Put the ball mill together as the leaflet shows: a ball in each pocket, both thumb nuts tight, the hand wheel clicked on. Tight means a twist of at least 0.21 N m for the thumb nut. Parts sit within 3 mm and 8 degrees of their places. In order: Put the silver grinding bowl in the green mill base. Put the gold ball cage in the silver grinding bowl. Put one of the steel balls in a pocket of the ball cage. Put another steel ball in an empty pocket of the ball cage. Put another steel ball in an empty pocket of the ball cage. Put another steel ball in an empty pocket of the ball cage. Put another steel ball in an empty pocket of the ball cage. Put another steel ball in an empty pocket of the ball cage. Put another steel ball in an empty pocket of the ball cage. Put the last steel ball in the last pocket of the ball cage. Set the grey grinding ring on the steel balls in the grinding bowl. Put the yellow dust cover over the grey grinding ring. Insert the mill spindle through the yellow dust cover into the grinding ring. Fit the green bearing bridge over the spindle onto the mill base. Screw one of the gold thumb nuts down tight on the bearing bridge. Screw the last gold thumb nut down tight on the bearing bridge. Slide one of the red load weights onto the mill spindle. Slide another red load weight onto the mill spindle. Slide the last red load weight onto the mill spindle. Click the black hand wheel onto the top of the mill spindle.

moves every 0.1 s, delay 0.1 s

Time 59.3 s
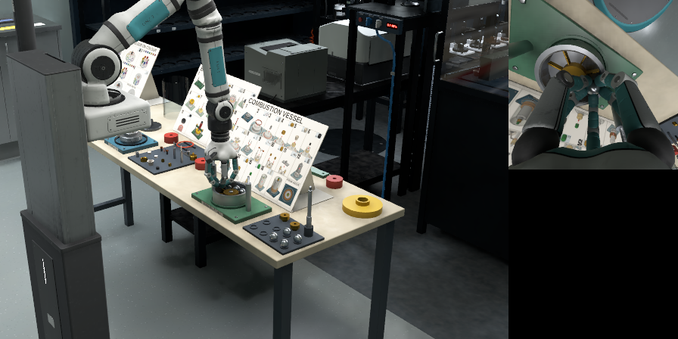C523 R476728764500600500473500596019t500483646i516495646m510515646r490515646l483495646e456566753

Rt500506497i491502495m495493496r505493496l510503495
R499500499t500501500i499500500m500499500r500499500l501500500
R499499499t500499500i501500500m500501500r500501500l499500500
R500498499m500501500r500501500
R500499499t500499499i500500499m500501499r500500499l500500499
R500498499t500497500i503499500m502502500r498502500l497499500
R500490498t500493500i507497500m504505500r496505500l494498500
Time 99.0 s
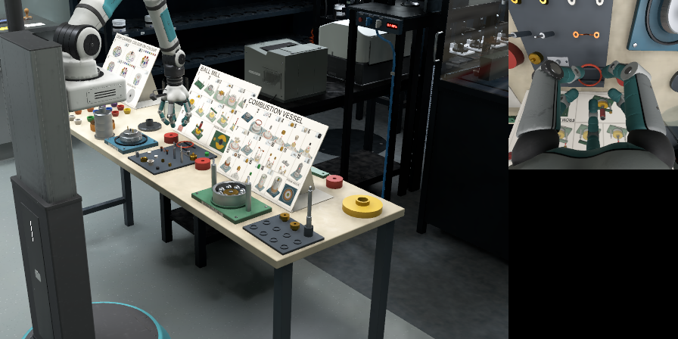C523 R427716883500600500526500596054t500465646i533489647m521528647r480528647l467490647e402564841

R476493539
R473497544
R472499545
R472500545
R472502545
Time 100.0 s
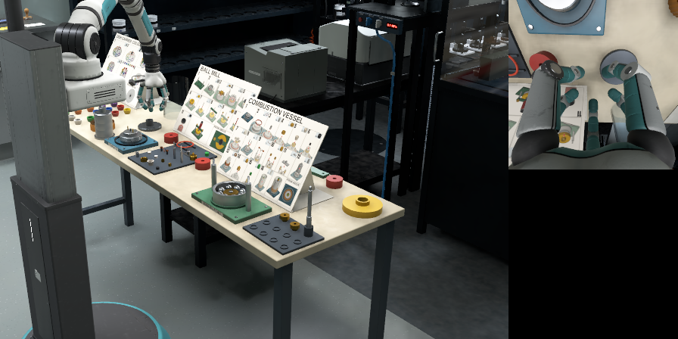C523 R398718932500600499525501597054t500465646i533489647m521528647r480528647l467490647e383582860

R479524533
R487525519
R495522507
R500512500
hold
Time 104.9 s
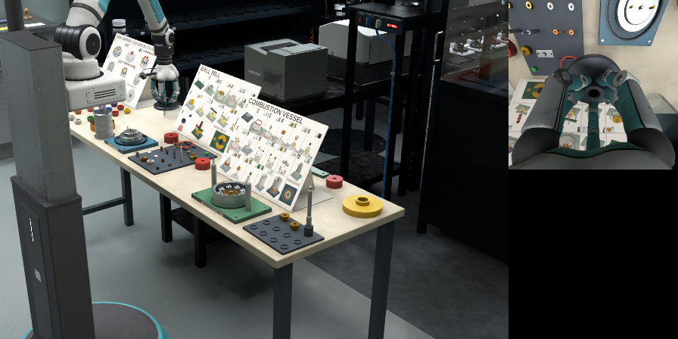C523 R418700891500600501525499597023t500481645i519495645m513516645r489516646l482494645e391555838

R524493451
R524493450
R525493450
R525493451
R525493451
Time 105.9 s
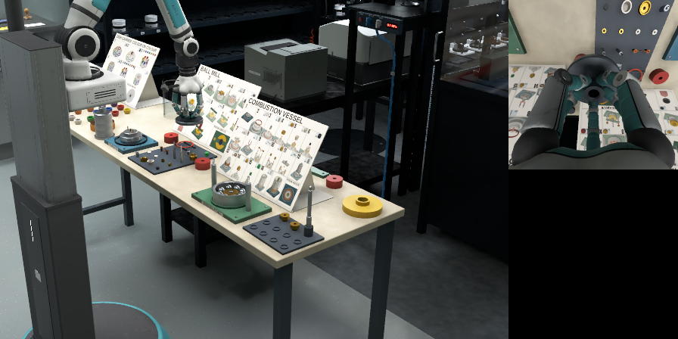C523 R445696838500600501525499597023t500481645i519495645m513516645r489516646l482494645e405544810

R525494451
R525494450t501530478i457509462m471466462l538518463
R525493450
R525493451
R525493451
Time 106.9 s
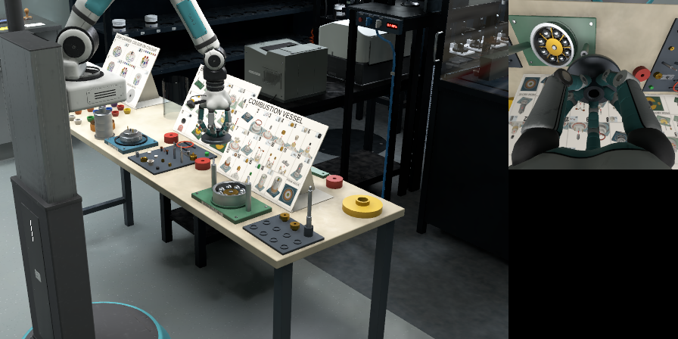C523 R473693784500600501525499597023t500481645i519495645m513516645r489516646l482494645e416545783

R524514455
R521524460t501530478m470467462r526464459
R517533466
R512541476
R507544485
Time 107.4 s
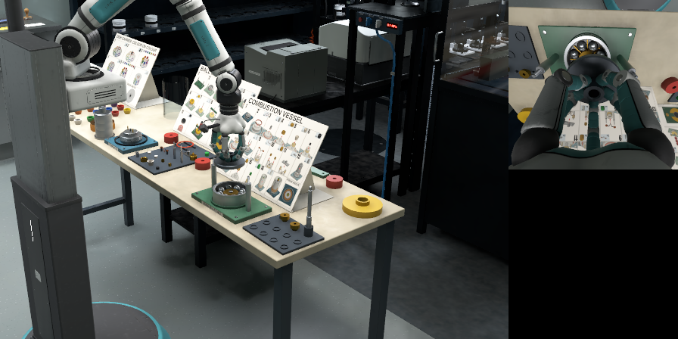C523 R484707762500600501525499597023t500481645i519495645m513517645r489516646l482494645e428556771

R502536493
R500524499
R500510501
R499501501
hold
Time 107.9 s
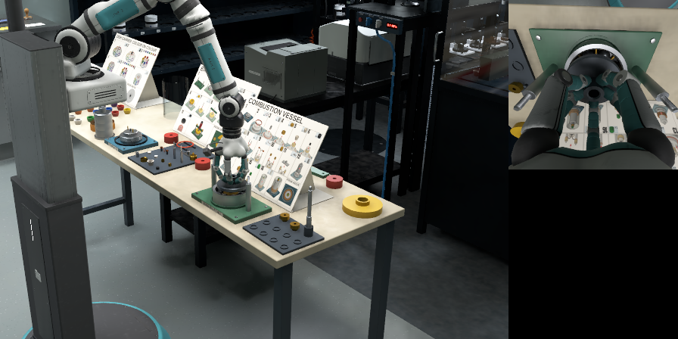C523 R485723759500600501525499597023t500481645i519495645m513517645r489516646l482494645e438570767

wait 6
R498497501
hold
R498497501
hold
Rt501529478i458509463m469467461r526464458
hold
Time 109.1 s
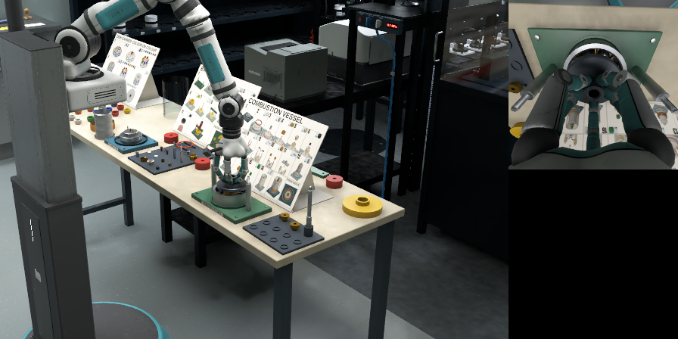C523 R485723759500600500525499597023t500481645i519495645m513517645r489516646l482494645e438570767

R496496499
R494497499502500499500
R495498500t501529479r527464458
R497500500
R499501500
R499502500
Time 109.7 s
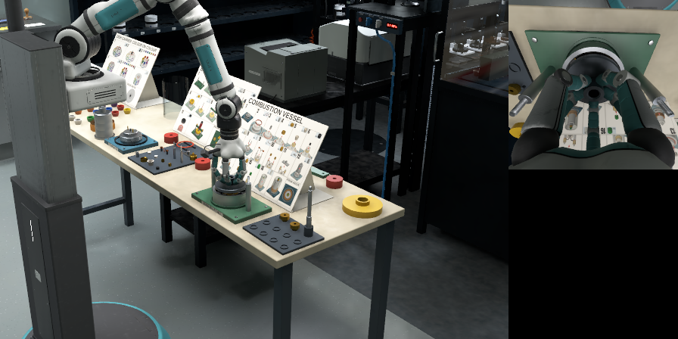C523 R484724759501600502525498597023t500481645i519495645m512517645r489516646l482494645e438570766

R499501500
R499501500
hold
R498498500
hold
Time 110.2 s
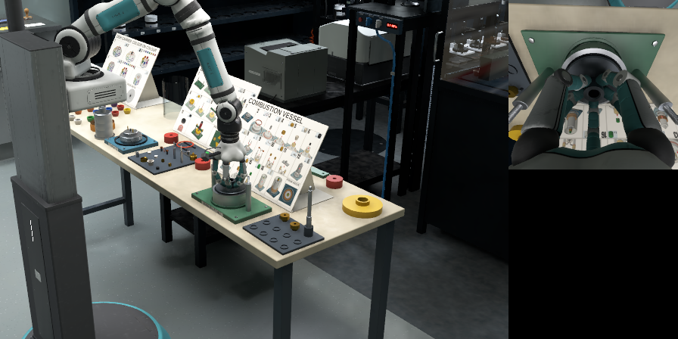C523 R484726759501600502525498597023t500481645i519495645m512517645r489516646l482494645e439572766

R498497500
hold
hold
hold
R498500500t501516491i475505485m482480484r516478482l523511485
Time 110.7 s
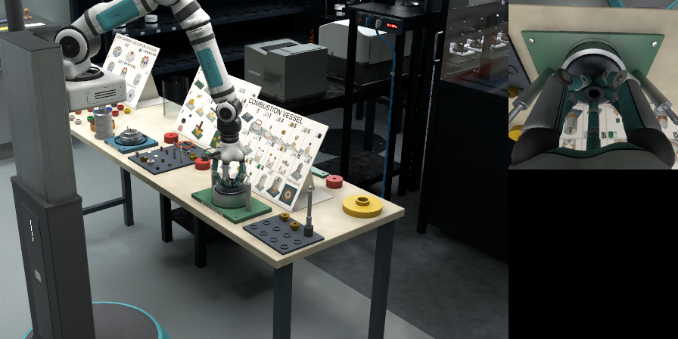C523 R484726759501600502525498597023t500481645i519495645m512517645r489516646l481494645e439572766

Rt500501500i499500500m500499500r500499500l501500500
Rt500499500i501500500m500501500r500500501l499500500
Rr500500499
Rt500500499i500500499m499500499r500500499
R498499500t500499499m500500499l500500499
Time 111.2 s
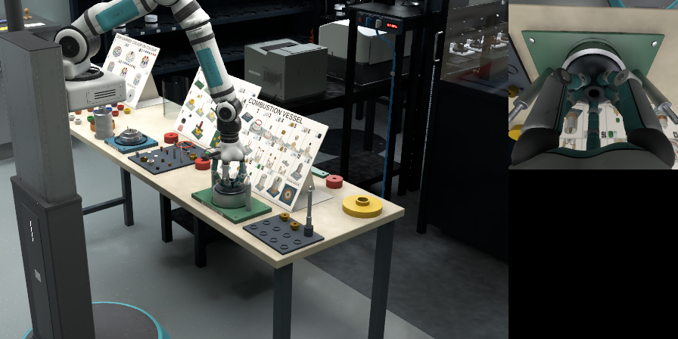C523 R484726759501600502525498597028t500479646i521495646m514519646r488518647l479493646e439572766

R499490500t500495500i504498500m502503500r498503500l496499500
R499478500t500489500i509496500m505508500r494508499l491497500
R499464500t500487501i512495500m507511500r492511499l487496500
R498454500t500487501i512495501m507510501r492511501l487496501
R498450500t500489501i511496501m507509501r492509501l488496501
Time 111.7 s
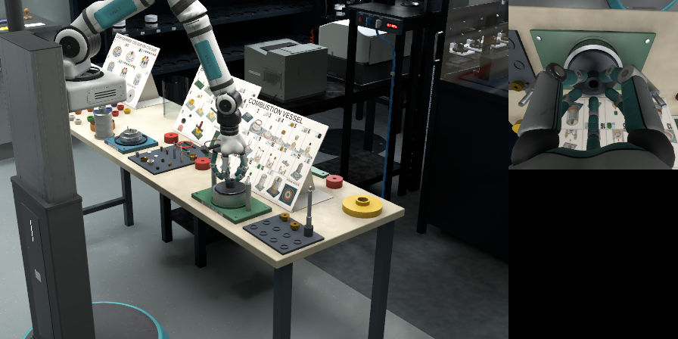C523 R484718759501600502525498597045t500469646i528491646m518525646r483525646l472491646e435565767

R499449500r495506501
R500449500i505498500
R499452500
R499462500
R499474500
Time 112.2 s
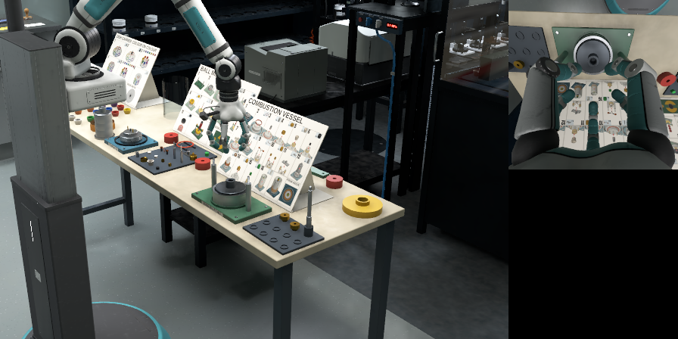C523 R484690759502600502525498597067t500458647i540487647m525534647r475534647l460487647e420548770

R499487500
hold
hold
hold
hold
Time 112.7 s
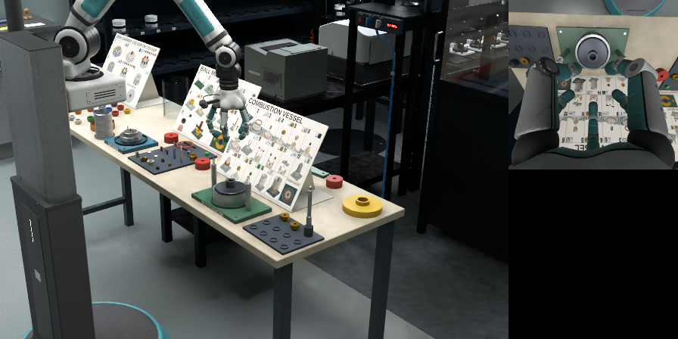C523 R484684759501600502525498597068t500458647i540487647m525534647r475534647l460487647e416545771

hold
R499500499
hold
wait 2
B502498500
B510491500
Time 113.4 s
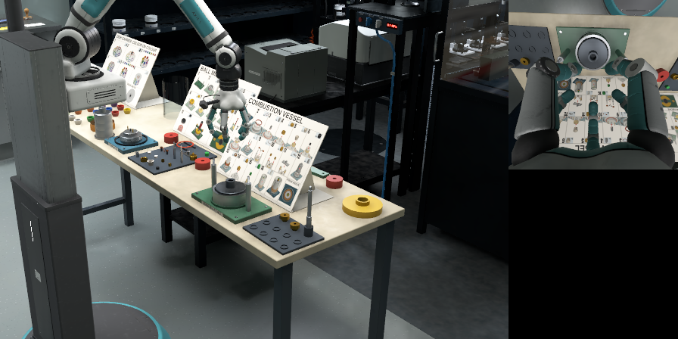C523 R484684759501600502525498597068t500458647i540487647m525534647r475534647l460487647e416546770

B520482500
B529474500
B537467500
B542462500
B544460500
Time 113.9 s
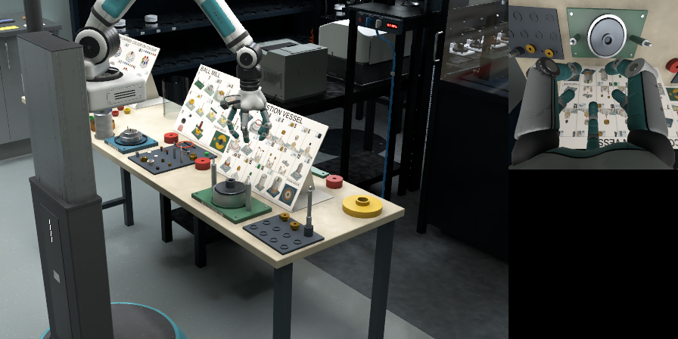C523 R503684758501600502525498597068t500458647i540487647m525534647r475534647l460487647e432546770

B544460500
B542462500
B537467500
B529473500
B520481500
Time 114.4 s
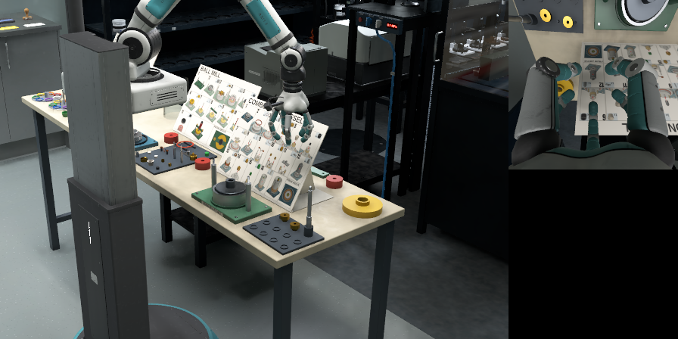C523 R534684756501600502525498597068t500458647i540487647m525534647r475534647l460487647e464545768

B511491500
hold
hold
hold
hold
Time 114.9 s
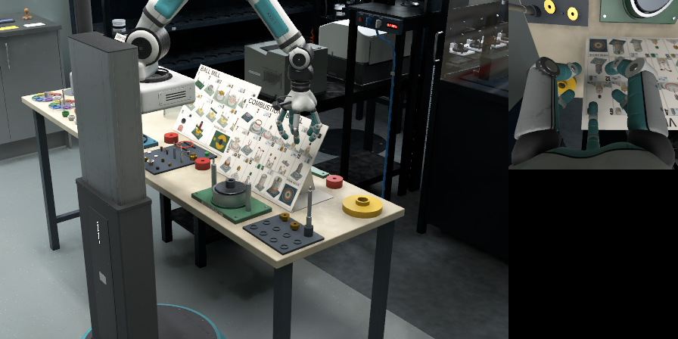C523 R538683756501600502525498597068t500458647i540487647m525534647r475534647l460487647e471545767

hold
hold
hold
R499498499
R505496494
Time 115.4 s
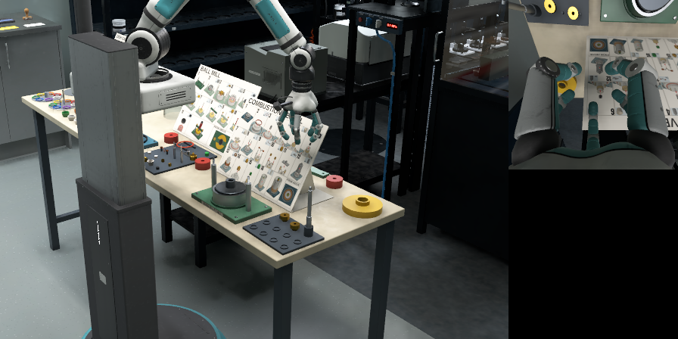C523 R539684756501600502525498597068t500458647i540487647m525534647r475534647l460487647e471546767

R512495488
R523499481
R533505477
R539510478
R542513483499500500500
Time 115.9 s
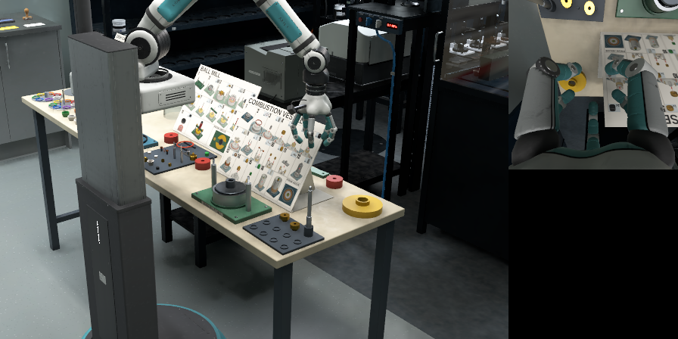C523 R551684747501600502525498597068t500458647i540487647m525534647r475534647l460487647e477551764

R544515491
R544517498
R541520504
R538524510499500499500
R533529513
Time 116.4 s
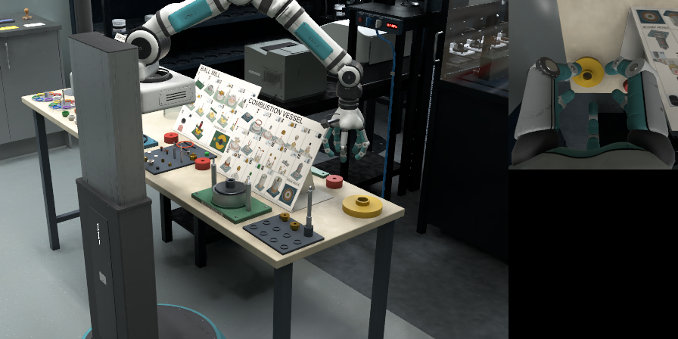C523 R576695744500600502525499597068t500458647i540487647m525534647r475534647l460487647e493570761

R528534515
R522539514
R517542512499500500500
R511543509
R506542506
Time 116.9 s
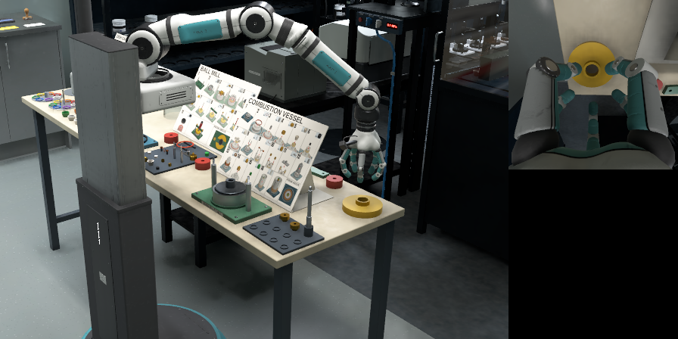C523 R590716751499600500525500597068t500458647i540487647m525534647r475534647l460487647e505595764

R502533503
R499522501
R499510500
hold
R499498500
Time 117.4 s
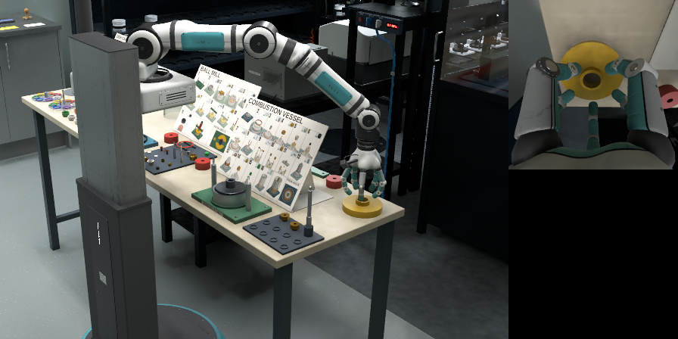C523 R591730752499600500525500597068t500458647i540487647m525534647r475534647l460487647e507610764

hold
hold
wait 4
R498498501
hold
hold
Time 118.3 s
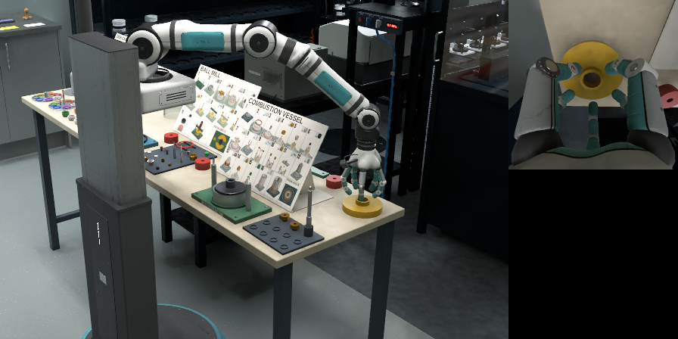C523 R591730752500600500525500597068t500458647i540487647m525534647r475534647l460487647e507610764

hold
R499508500t500504500i497501500m497497500r502497500l503501500
R500516499500500499500t500507500i493502500m495494500r504494500l507502500
R500518499t500510500i491503500m494491500r506492500l509503500
R500513500t500511500i489503500m493491500r507491500l511504500
R499507500t500511500i489504500m493491500r507490500l511504500
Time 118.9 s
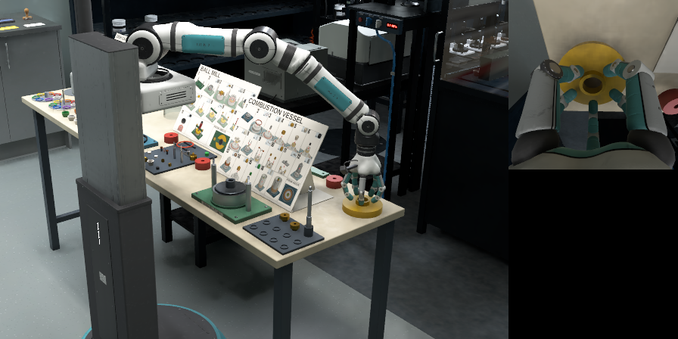C523 R591735752500600500525500597055t500465647i535489647m521529647r479529647l466489647e507615764

R499501500t500505500i495502500m496495500r503495500l505502500
Rt500499500i499500500m499499500r501499500l505502500
Rt500514493i482505491m489484490r511484490l517505491
Rt500525486i468510480m480473479r520472479l531510480
Rt500530482i463512474m477468473r523468473l537512473
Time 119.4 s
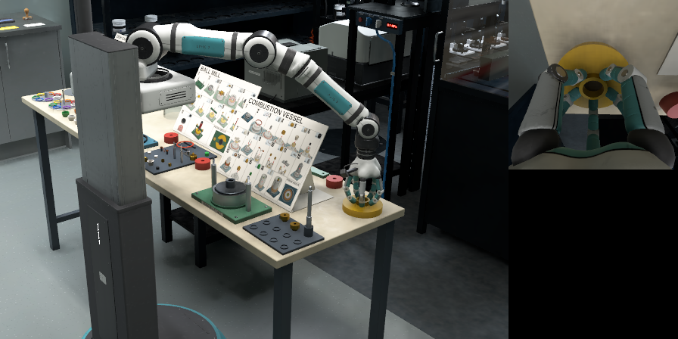C523 R592737752500600500525500597041t500471647i528491647m516523647r483523647l473491647e507618764

R498497500t500530482i462512473m477468472r523468472l537512473
R498487500t500531481i461512472m476466471r523466471l538513471
R499475500i460511471m476466470r524466470l539513470
R498460499r524465470
R495449498
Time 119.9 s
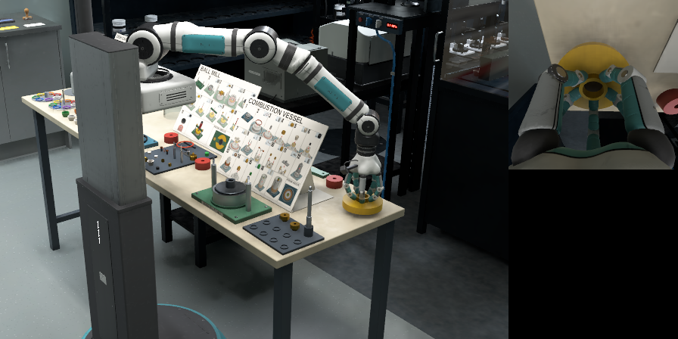C523 R591733752501600500525500597038t500473646i526492646m515522646r485522646l475492646e507612764

R491444496
R487446494
R483448491
R478450489
R470455487
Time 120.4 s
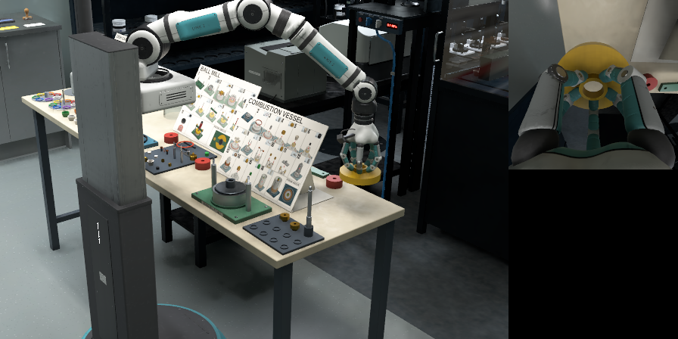C523 R586705749501600500525500597038t500473646i526492646m516522646r485522646l475491646e501586763

R463460486
R457468486
R453476488
R449485491r523466471l538514470
R446492496
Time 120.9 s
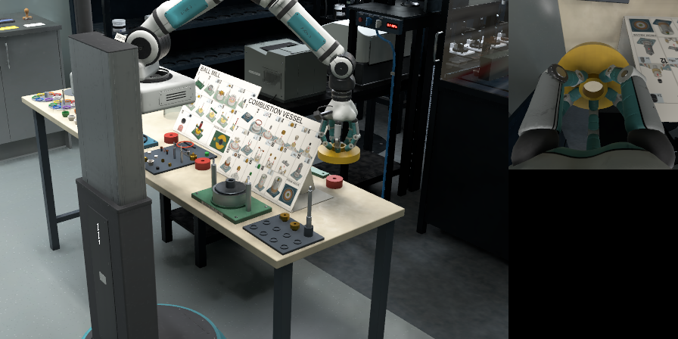C523 R566686742501600500525500597038t500473646i526492646m515522646r485522646l475491646e486561761

R445497501
R445500506
R446503512500500501500
R448507516
R452513519
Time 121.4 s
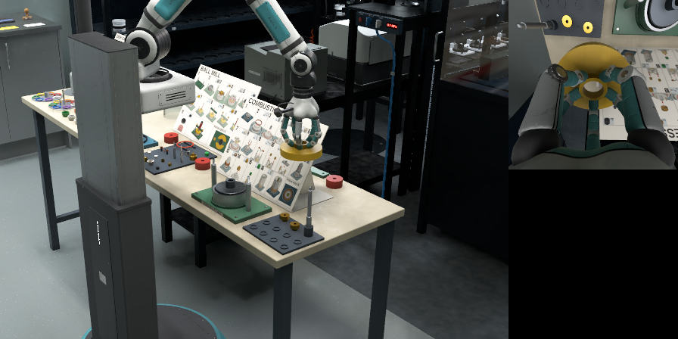C523 R536685744501600500525500597038t500473646i526492646m516522646r485522646l475492646e471546762

R459518519i460510471
R472520514
R486518507
R495511502
hold
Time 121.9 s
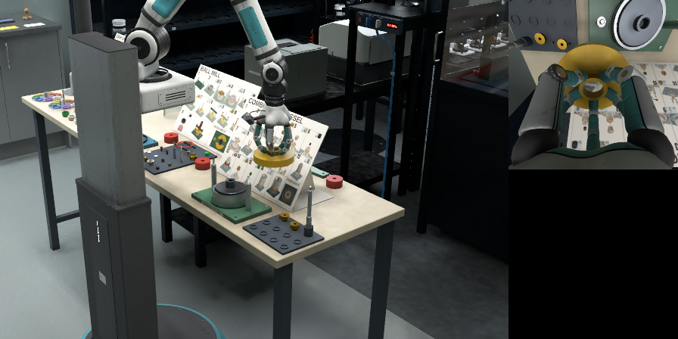C523 R518695752500600500525500597038t500473646i526492646m516522646r485522646l475492646e469544765

R499498500
hold
Rm476466470r522465471l538515470
B495506500
B488515500
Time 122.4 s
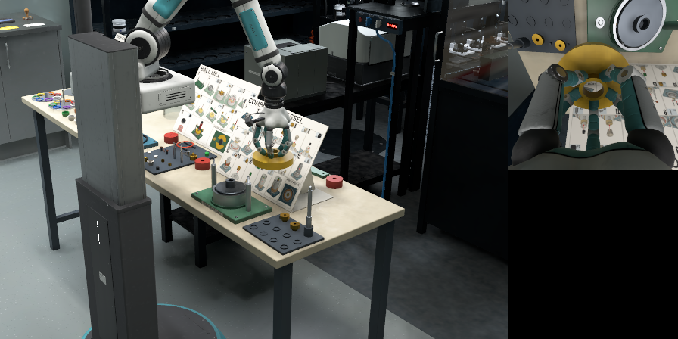C523 R518696752500600500525500597038t500473646i526492646m516522646r485522646l475492646e469545764

B480524500
R495497501 B474531499
B470536499
R499499500 B469537500
B471534500
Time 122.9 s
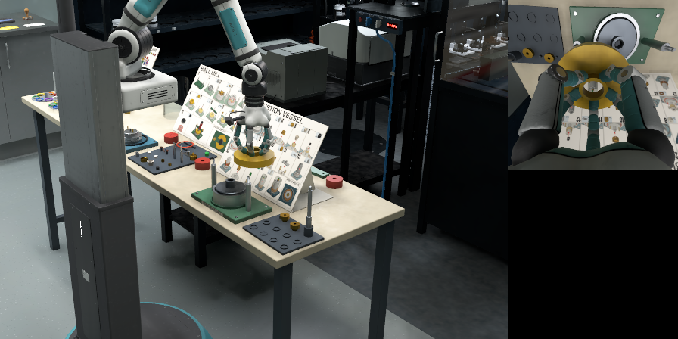C523 R500696756500600500526500597038t500473646i526492646m516522646r485522646l475492646e452544768

Ri459509471 B476529499
B483521499
B492511500
hold
hold
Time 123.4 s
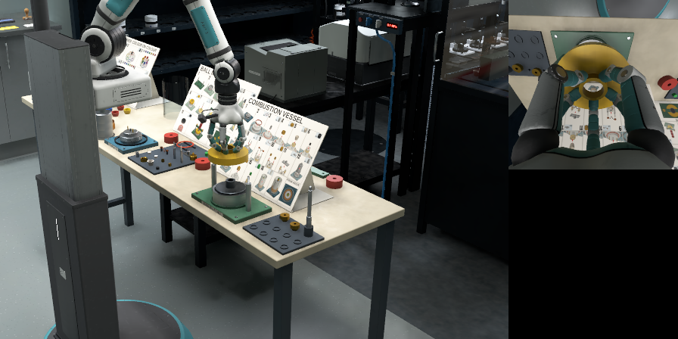C523 R482696759501600500526500597038t500473646i526492646m516521646r485522646l475492646e434545772

hold
hold
hold
R499509500
R500522500
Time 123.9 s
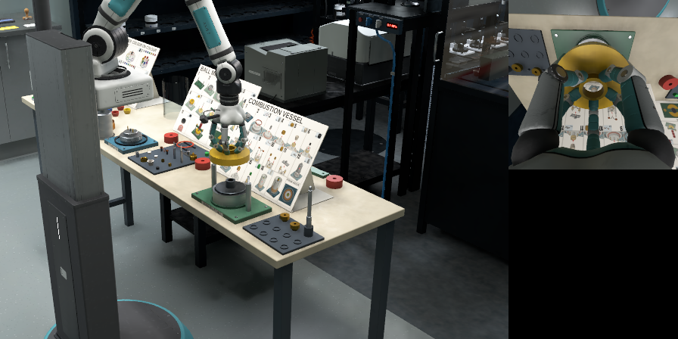C523 R483696759500600500526500597038t500473646i526492646m516521646r485522646l475492646e435545772

R501534500
R501540500
R501535499
R500524499m477466470r521464471
R499511500500499499500
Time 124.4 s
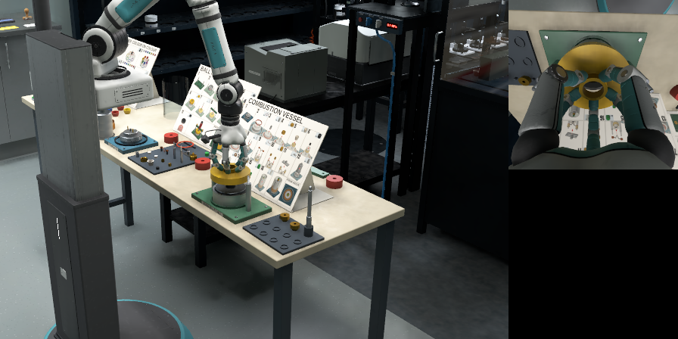C523 R484714759500600500526500597038t500473646i526492646m516521646r485522646l475492646e448557768

hold
hold
hold
hold
hold
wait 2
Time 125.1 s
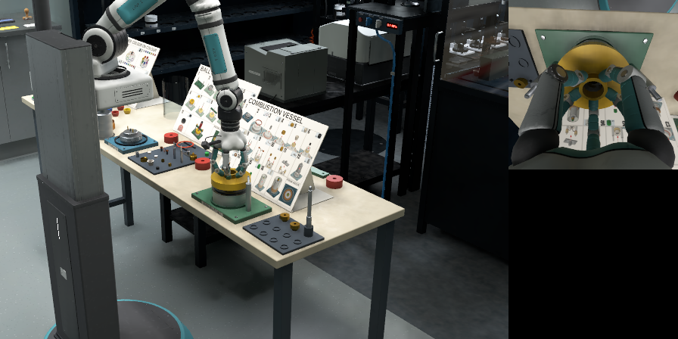C523 R484717759500600500525500597038t500473646i526492646m516521646r485522646l475492646e450559768

hold
R500499500
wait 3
R498499500
R498501500499500500500
R498502500
R499503501
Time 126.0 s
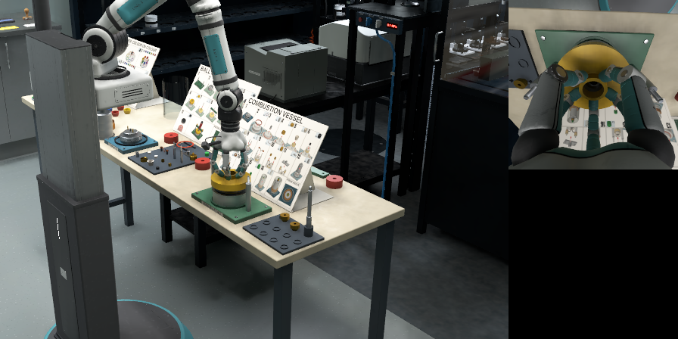C523 R484718759500600499525500597038t500473646i526492646m516521646r485522646l475492646e450559768

R499504500
R499504500
R499504500
R499503500
R499503500
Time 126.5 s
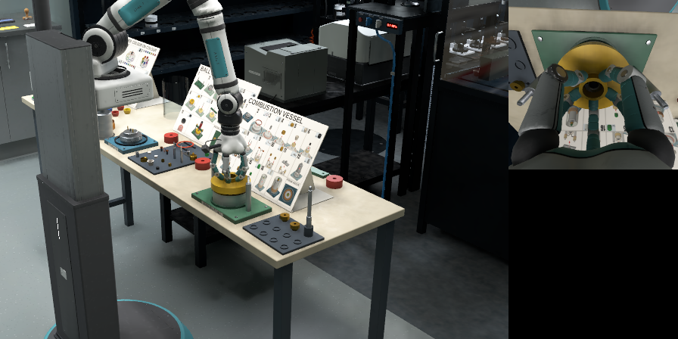C523 R484721759500600499525501597038t500473646i526492646m516521646r485522646l475492646e452562768

R499504500
R499504500
R499504500
R499504500
R499504500i459509470m477466471r520464471l539515469
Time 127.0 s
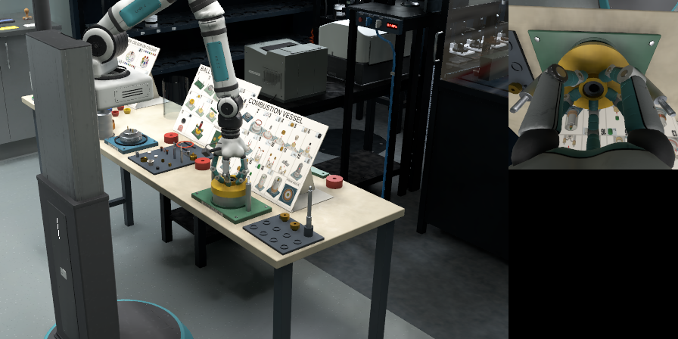C523 R484724759500600500525500597038t500473646i526492646m516521646r485522646l475492646e454564767

R498503500
hold
R499499500
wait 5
Rt500523487i469507481m482475482r516473482l530511480
Rt500507497i490502496m494492496r505491496l510504496
R499500499t500499500i500500501m500500501r500500501l500500501
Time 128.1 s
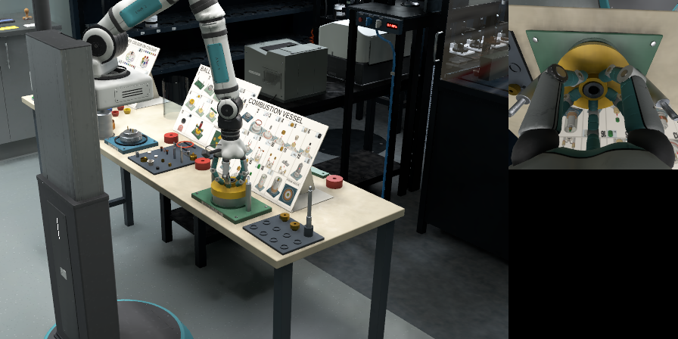C523 R484725759500600499525501597038t500472646i526491646m516521646r484522646l475492646e455565767

Ri501500500m501500500r499500500l499500500
Rm500500499r500500499
R499499500t500500499m500500499r500500499l500500499
R499490500t500497499i502499499m501502499r498502499l498499499
R500478499t500494500i505498500m503505500r496504500l494498500
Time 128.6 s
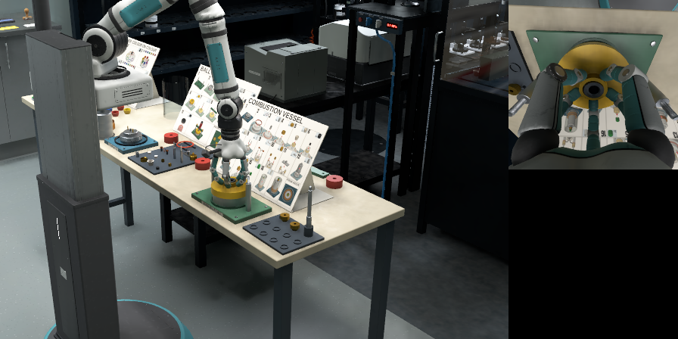C523 R484725759500600499525500597043t500470646i529491646m517524646r483524646l472491647e454565767

R505465494i505497500m504505500r496505500
R511457488t500498501i503499501m503503501r498503501
R520460481l499500500
R528467474
R533474469
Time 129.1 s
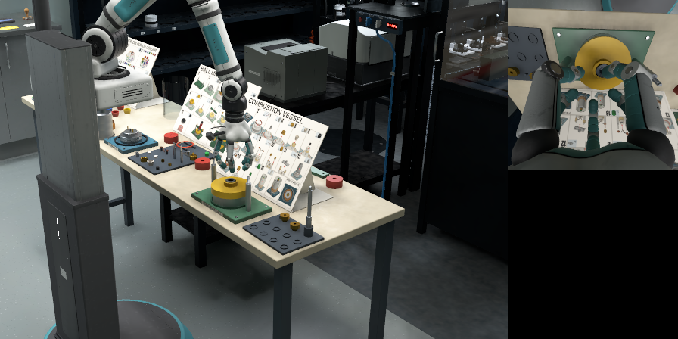C523 R490707754501600499525500597054t500465647i534489647m521528647r479528647l467489647e445553767

R536479467
R536485466
R537488466
R537490466
R537491466
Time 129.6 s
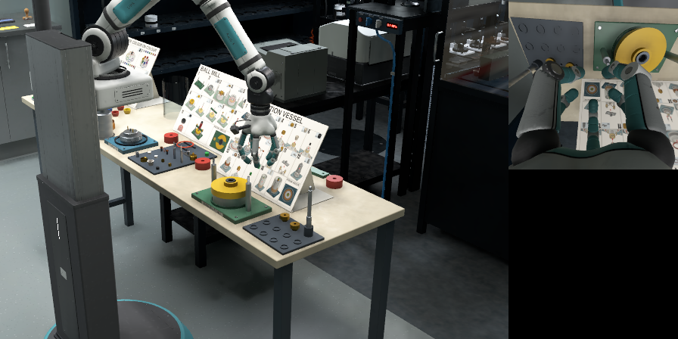C523 R509696736500600500525500597054t500465647i533489647m521528647r479528647l467489647e446557761

R538492465
R538493465
R537495465
R537497466
R534501469
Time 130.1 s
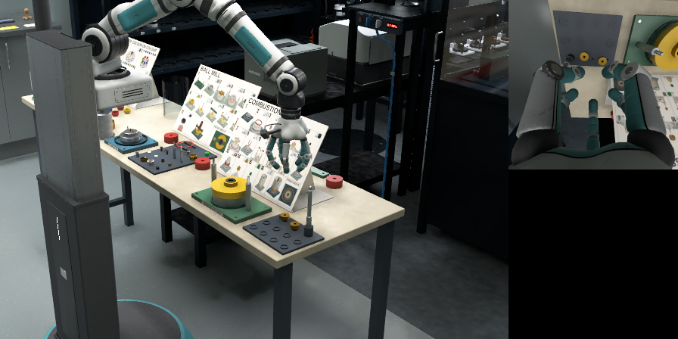C523 R531693716500600500525500597054t500465647i533489647m521528647r479528647l467489647e455573752

R529505472
R518510483
R507513494500500499500
R501508499
R499502500
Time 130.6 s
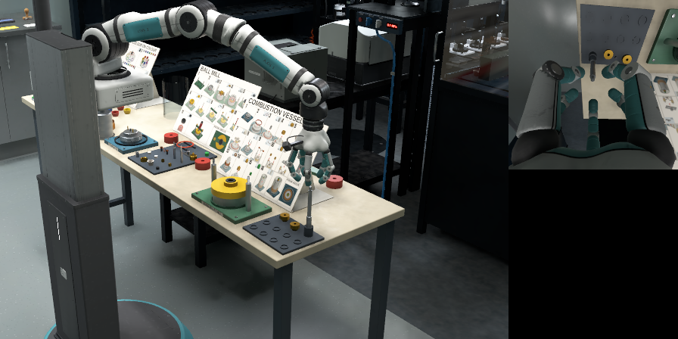C523 R544697704500600500525500597054t500465647i533489647m521528647r479528647l467489647e461592746

hold
hold
hold
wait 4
R498498501
hold
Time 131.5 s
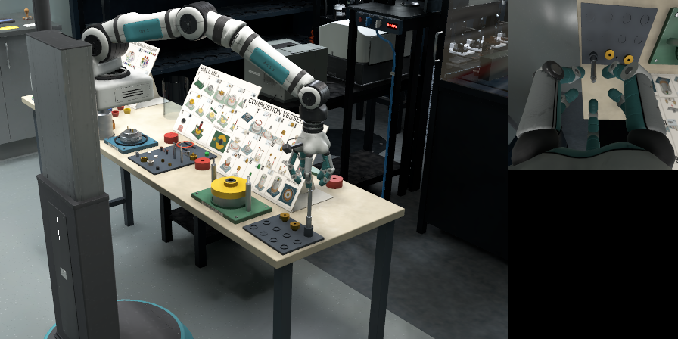C523 R544698704500600500525500597054t500465647i533489647m521528647r479528647l467489647e461593746

hold
R498499500
hold
R498501500t500502500i498501500m498499500r501498500l501501500
R498509500t500506500i495502500m497496500r503496500l504502500
R498518501i494502500m497496500r503496500l504501500
R499524501t500506500i494501500m497496500r503495500l505501500
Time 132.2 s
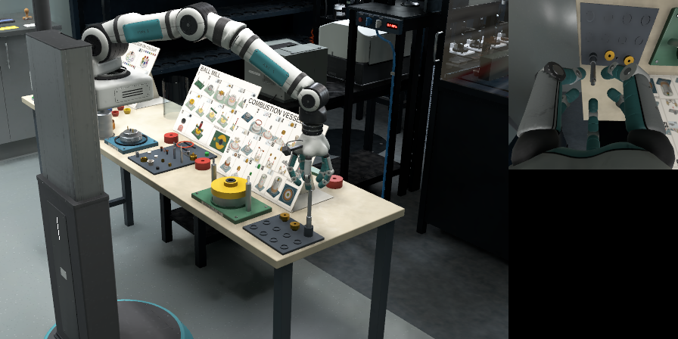C523 R544701704500600500525500597048t500469647i531490647m519526647r481526647l469490647e461593746

R500527500500501500500t500506500i494501500m497496500r503495500l505501500
R499528500t500505500i494502500m497496500r503495500l505501500
R498527500t500506500i494502500m497496500r504495500l505502500
R498522500t500506500i494502500m497496500r504495500l505502500
R499516500t500506500i494502500m497496500r504495500l505502500
